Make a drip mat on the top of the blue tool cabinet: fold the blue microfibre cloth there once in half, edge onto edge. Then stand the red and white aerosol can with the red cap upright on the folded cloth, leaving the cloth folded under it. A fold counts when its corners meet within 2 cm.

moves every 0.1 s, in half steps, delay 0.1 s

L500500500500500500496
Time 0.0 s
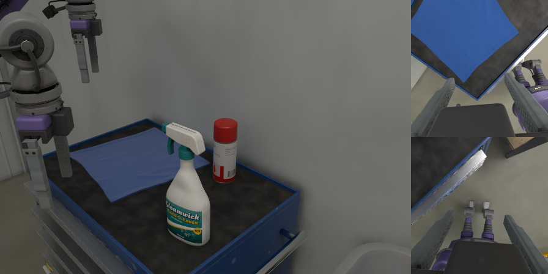C527 R438589376500600500501500400080e351557334 L424573481500600500501500400080e357562433

L504508493500496500500
L507524483501492498488
L513544466502484497500
L518562450501476494491
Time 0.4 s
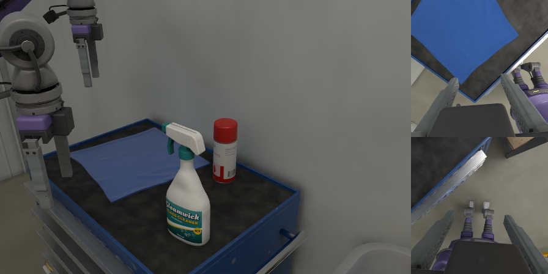C527 R439589376500600500501500400080e351557334 L426577478501600500505500400068e353559429

L522576443501472494500
L526582441501470494492
L527582439501470494500
L525582438501470494491
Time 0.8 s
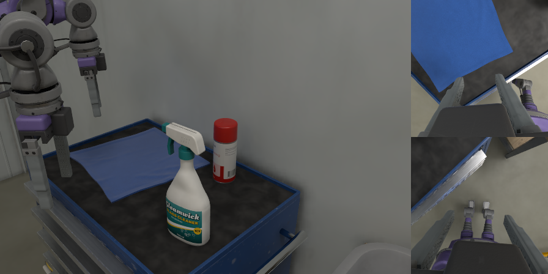C527 R438589376500600500501500400080e352557334 L431594466505600502527501404051e341554418

L524582440501468494500
L526582441502468492492
L526580441501470494500
L523578441501472494496
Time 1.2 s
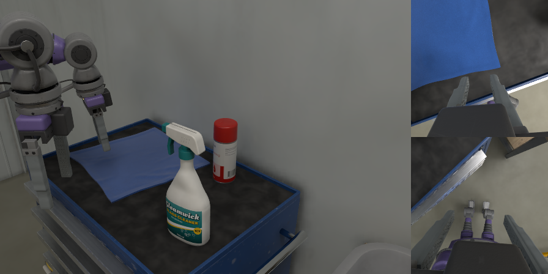C527 R438589376500600500501500400080e351557334 L436613452509599506549501413034e334552413

L519566451501476494500
L514546464500482496500
L509526480499490497500
L504510493
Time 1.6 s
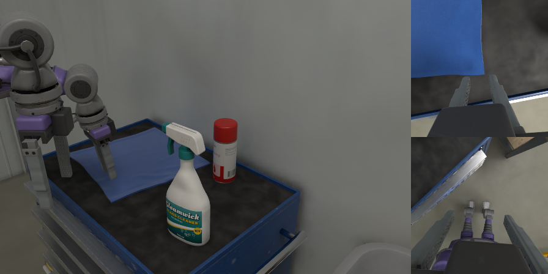C527 R438589376500600500501500400080e351557334 L440625443511599509562500422030e332552413

hold
hold
L498516499
L498532499
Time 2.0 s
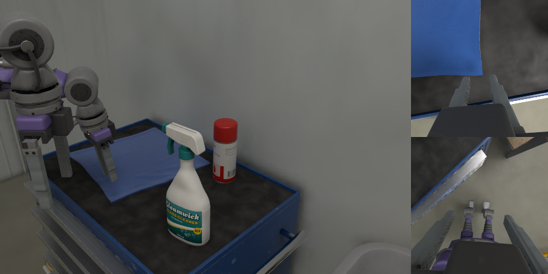C527 R438589376500600500501500400080e351557334 L440626443511599509563500422030e333552413

L498544499
L500548500
L500546500
L500540500
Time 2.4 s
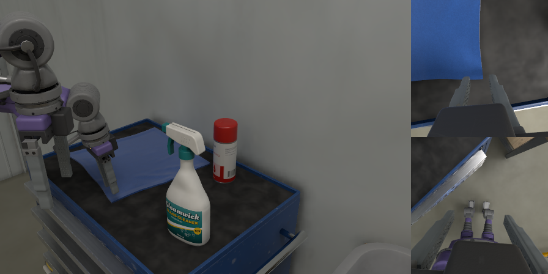C527 R438589376500600500501500400080e351557334 L440636443511599509563500422030e334552413

L500536500
L500530500
L500518500
hold
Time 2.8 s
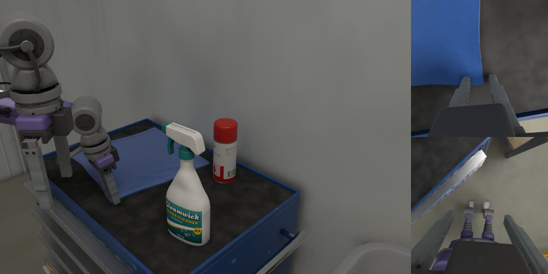C527 R438589376500600500501500400080e351557334 L440644443511599509563500422030e336553414

hold
L500504500
L500508500
hold
hold
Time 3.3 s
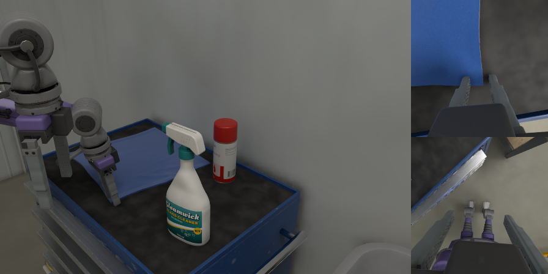C527 R438589376500600500501500400080e351557334 L440644442511599509563500422030e336553414

L496506502500500500492
L494504506500500500485
L493504508
L496504507498500499493
L496504507
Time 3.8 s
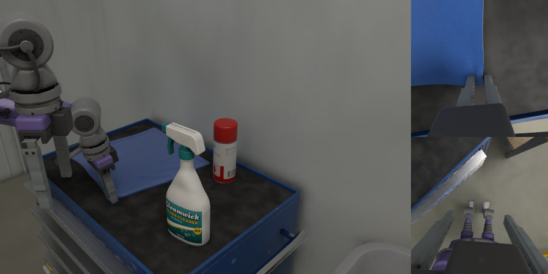C527 R438589376500600500501500400080e351557334 L439644443511599509563500422015e336552414

L496504507
hold
hold
L499504502500500500495
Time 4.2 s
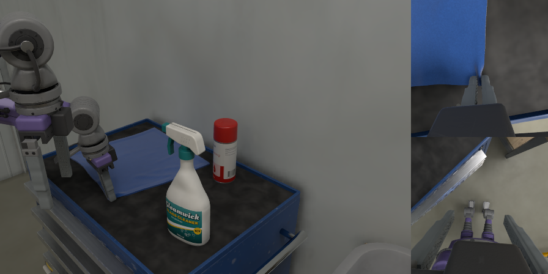C527 R438589376500600500501500400080e351557334 L438644444511599509563500422006e335552414

hold
L503504499
L511498490
L519490476
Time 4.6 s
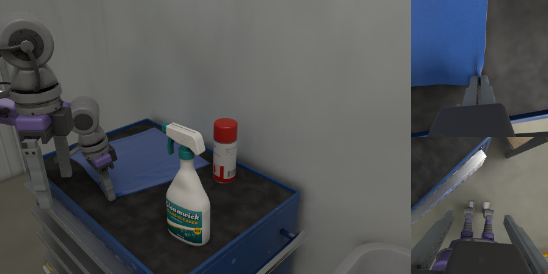C527 R438589376500600500501500400080e351557334 L438644444511599509563500422003e335552414

L527478465
L528466463
L504454493
L477444531
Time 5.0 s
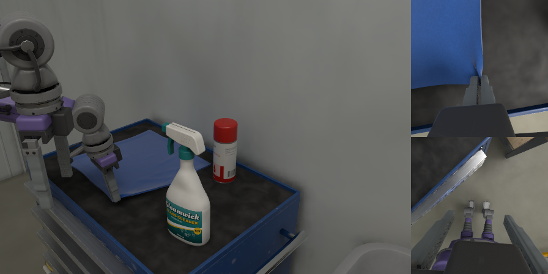C527 R439589376500600500501500400080e352557334 L444639438511599509563500422003e337553414

L461440551
L455444557
L453450560498500499500
L452456562495500497500
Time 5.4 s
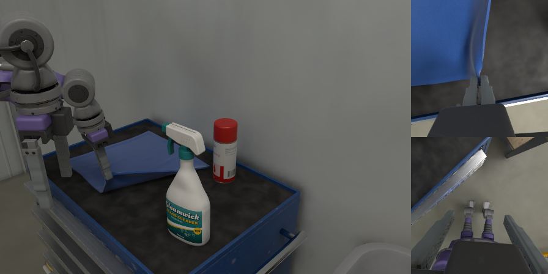C527 R438589376500600500501500400080e352557334 L436627447512599508563499422003e330552412

L449462563493500496500
L448466565494500494500
L450468566494500494500
L453470560493500496500
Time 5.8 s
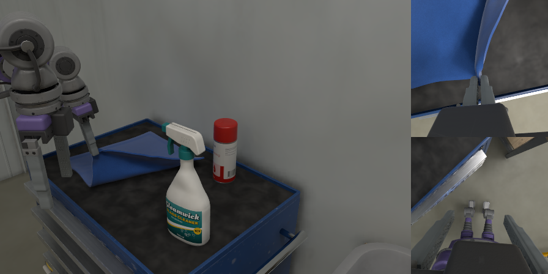C527 R438589376500600500501500400080e352557334 L425618461515599504562493422003e325551408

L463476548495500497500
L476484532497500498500
L488492516
hold
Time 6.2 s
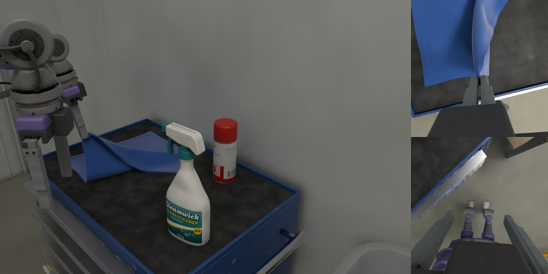C527 R438589376500600500501500400080e352557334 L417612472518598499562488423003e325552406

L500500500
hold
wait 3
L489504507496498495500
L474510517489498491500
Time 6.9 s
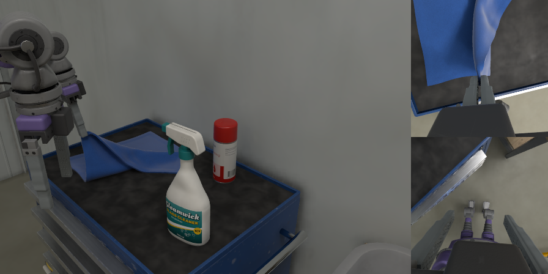C527 R438589376500600500501500400080e351557334 L416612472518598499562488423003e325552406

L459516527485500486500
L448522537480500483500
L442526540476500481500
L441530542476498481500
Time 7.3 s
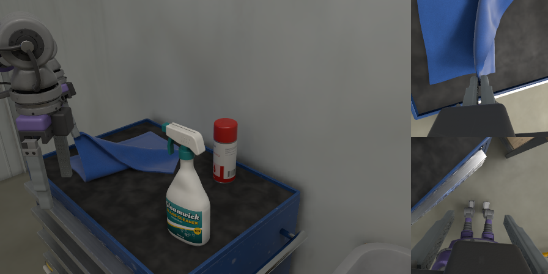C527 R438589376500600500501500400080e351557334 L408615478528595489561474425003e326552403

L446536540477498484500
L450544538479500485500
L459556534480500486500
L468562527482500487500
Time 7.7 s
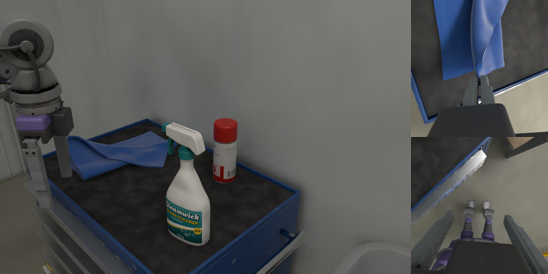C527 R438589376500600500501500400080e351557334 L396623486541587473556453432003e331552408

L479556520489500491500
L487548513495500497500
L493542508
L495536504
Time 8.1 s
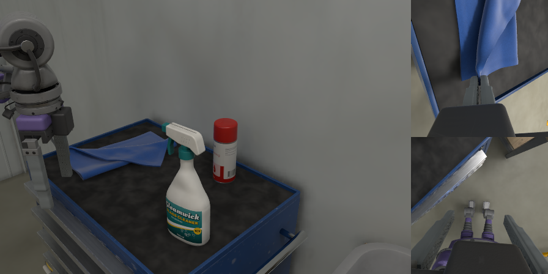C527 R438589376500600500501500400080e351557334 L391636491547581465552443437003e335553418

L496520502500500500500
L499506502
hold
hold
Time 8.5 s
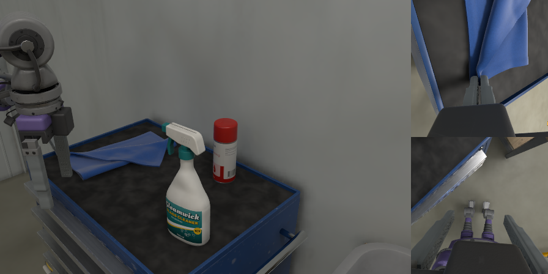C527 R438589376500600500501500400080e351557334 L390641492547581465552443437003e336553421

L500500500500500500517
L500500500
hold
hold
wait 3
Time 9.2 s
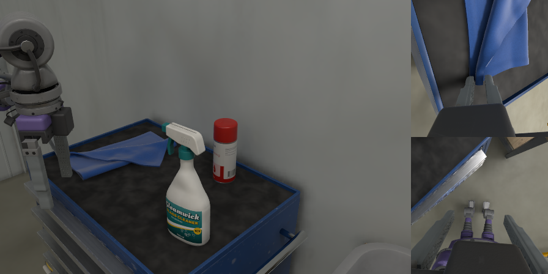C527 R438589376500600500501500400080e351557334 L390641492547581465552443437020e336553421

hold
L497492505
L489480515
L492472521503502502500
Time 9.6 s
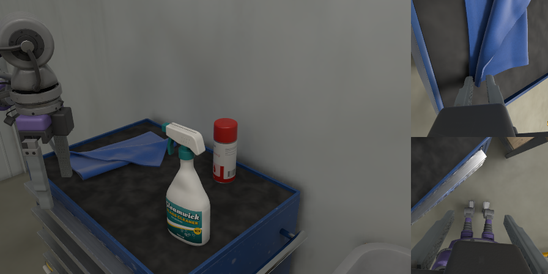C527 R438589376500600500501500400080e351557334 L390640492547581465552443437020e336553421

L507470520510506506500
L524470519518508513503
L541472517523510516500
L549474515527512518500
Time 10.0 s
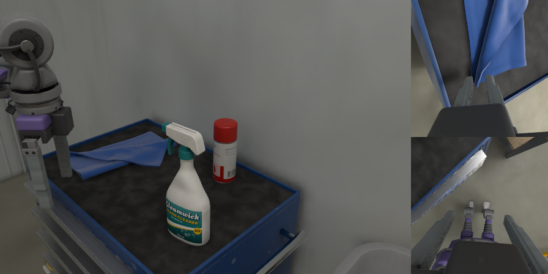C527 R438589376500600500501500400080e351557334 L391633497541586470553451431020e336553420

L552474514528512516500
L553476513528512516500
L555478509528512519500
L559480502524518514500
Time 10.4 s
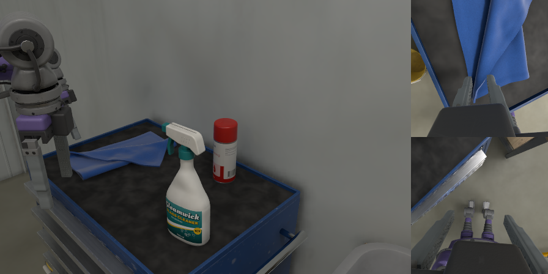C527 R438589376500600500501500400080e351557334 L402628500527595485551473418023e336553419

L569484494517526507503
L574488488511530502500
L580492482507532500500
L581496476504534500500
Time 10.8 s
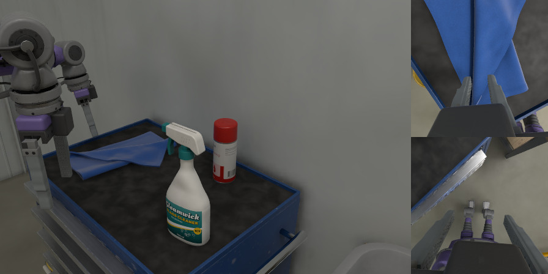C527 R438589376500600500501500400080e351557334 L417624499518598495536489408026e340554422

L582498474504534500500
L583498472507534500500
L583498472507534500500
L582498474505534499503
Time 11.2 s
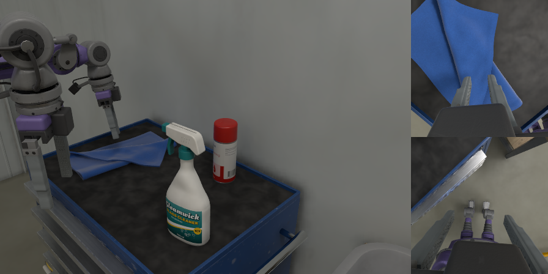C527 R438589376500600500501500400080e351557334 L435623494515599495511493401026e348557427

L584498475505534499500
L582500474505534499500
L578500474504532500500
L566498478504528500500
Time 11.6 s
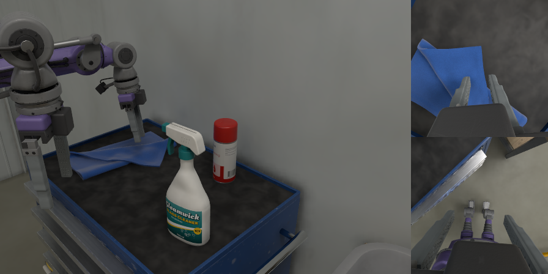C527 R438589376500600500501500400080e351557334 L454623488514599495485497401029e359563432

L549498484503520499500
L528500491503512499500
L511500497
hold
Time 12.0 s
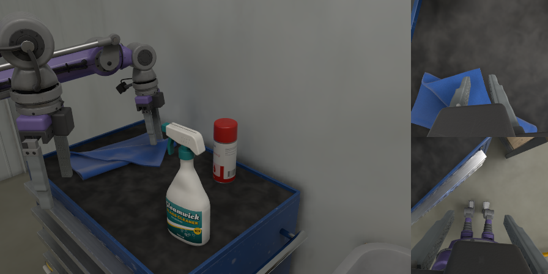C527 R439589376500600500501500400080e351557334 L465623485513599496469500405029e368568435

hold
hold
hold
L497512501500494500500
L496526502500490500500
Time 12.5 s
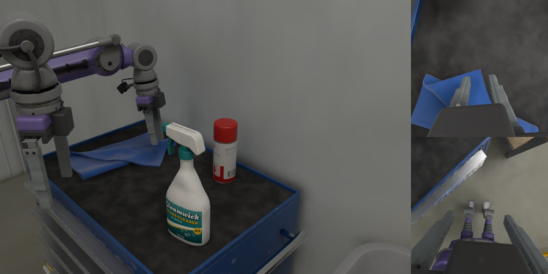C527 R438589376500600500501500400080e351557334 L465623485513599496469500405029e368568435

L494540503500484500500
L491550507500478500500
L492550505500478500500
L495546504500484500500
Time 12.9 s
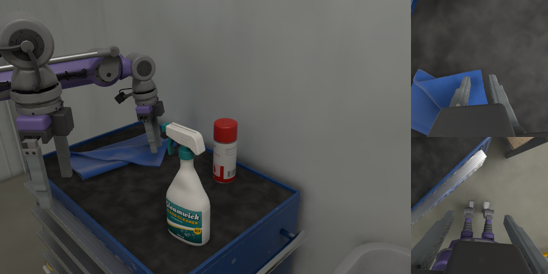C527 R438589376500600500501500400080e351557334 L464631485513599497481500402029e366567434

L496540502500492500500
L499536502
L500534500
L500528500
